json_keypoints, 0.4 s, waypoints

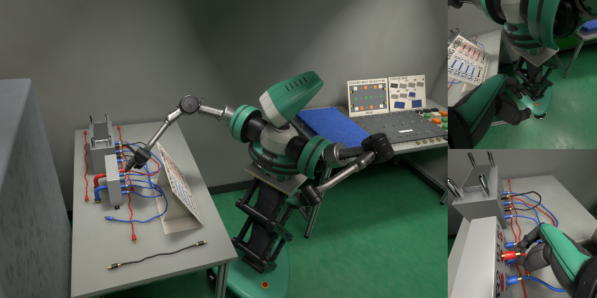R 487 -594 978, 42 -40 -82, -83 -53 -16, 3, tips 13 31 124, 24 47 124, 7 52 127, -10 41 61, -21 40 55. L 250 294 1143, -34 20 -92, 32 94 8, 29, tips 15 -25 124, 24 -69 125, 7 -68 125, -10 -40 66, -21 -39 60. Base. Camera 1270 645 2093, -65 -51 -56, -65 75 8
{"right": {"points": [437.5, -545.9, 1075.8, 497.1, -587.9, 979.8, 477.7, -600.3, 976.0], "thumb": [12.8, 31.0, 124.3], "index": [23.5, 47.1, 124.5], "middle": [7.4, 51.6, 126.6], "ring": [-9.7, 41.0, 61.0], "little": [-21.3, 40.4, 55.1]}, "left": {"points": [291.3, 269.6, 1252.8, 257.8, 316.6, 1144.9, 242.1, 270.6, 1140.7], "thumb": [15.2, -24.9, 124.2], "index": [24.1, -68.8, 124.8], "middle": [6.5, -68.4, 125.3], "ring": [-9.9, -40.1, 66.2], "little": [-21.2, -38.9, 59.9]}, "base": [0.0, 0.0, 0.000]}

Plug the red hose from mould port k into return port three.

{"right": {"points": [450.4, -551.3, 1075.7, 509.4, -594.2, 980.0, 492.8, -604.9, 976.6], "thumb": [15.5, 40.7, 122.0], "index": [22.8, 44.9, 123.6], "middle": [6.2, 43.1, 123.6], "ring": [-9.8, 41.0, 61.3], "little": [-21.0, 40.4, 55.0]}, "left": {"points": [290.9, 269.1, 1253.1, 257.5, 316.3, 1145.1, 241.6, 269.9, 1141.0], "thumb": [15.2, -24.7, 124.2], "index": [24.3, -68.6, 124.9], "middle": [6.5, -69.1, 125.4], "ring": [-10.0, -40.1, 66.3], "little": [-21.0, -39.5, 59.3]}, "base": [0.1, -0.1, 0.000]}
